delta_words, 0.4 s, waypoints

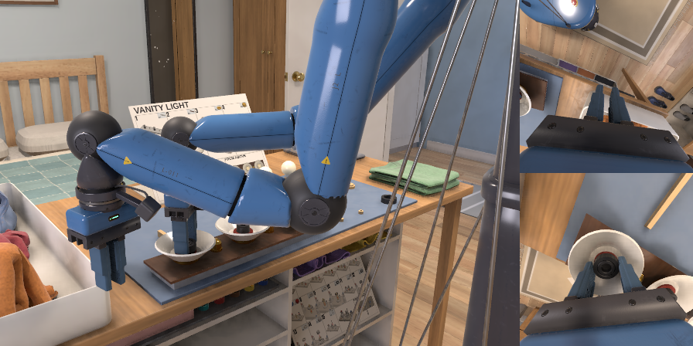R -151 444 917, 0 100 0, 17 0 99, 44. L -230 388 674, 0 100 0, -62 0 -79, 14. Base. Camera 1319, 0 31 95, 100 0 0

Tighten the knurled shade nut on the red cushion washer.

R left 1 up 1 tipaway 0 close 11 L right 0 tipaway 0 B500500500
